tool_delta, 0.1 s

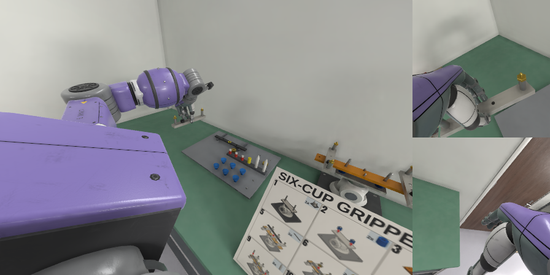R 460 39 -347, 0 100 0, 96 0 29, 96, tips 15 -12 123, 21 106 124, 4 106 125, -13 107 122. L -84 275 617, 11 98 13, 68 2 -73, 21, tips 15 -29 124, 24 -64 125, 6 -64 125, -10 -43 56. Base. Head 63 32. Camera 516, 0 52 85, 100 0 0

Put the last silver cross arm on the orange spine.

R498502501500500500500t500500500 L501502499500500500485t502479493i498510496m500510496r500500500 B509480446 E499500
